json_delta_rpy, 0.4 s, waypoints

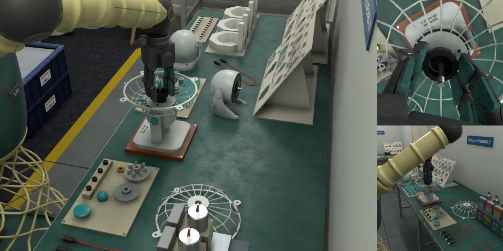R 603 72 173, 0 0 -100, 77 64 0, 45. Base. Camera 858 -1042 844, -13 81 -57, 99 15 -1

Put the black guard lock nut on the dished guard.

{"arm": {"position": {"x": 0.9, "y": 0.8, "z": -1.5}, "rotation": {"roll": 0.0, "pitch": 0.1, "yaw": 0.0}, "grip": 0.31}}
